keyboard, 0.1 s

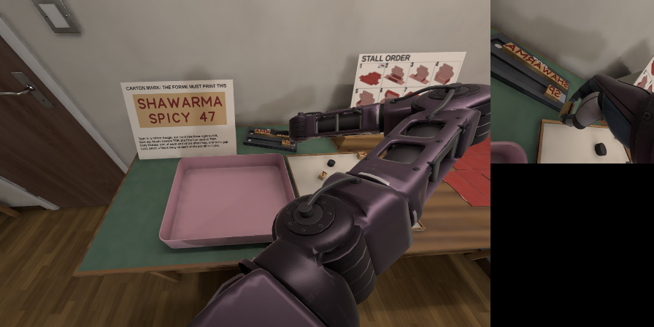R 192 441 498, 6 99 15, 38 -16 91, 14, tips 13 20 105, 12 55 105, 5 38 52, -8 34 48, -18 34 43. Base. Head -49 49. Camera 524, 0 75 66, 100 0 0

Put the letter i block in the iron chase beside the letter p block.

> a8 f5 w14 q2 x13
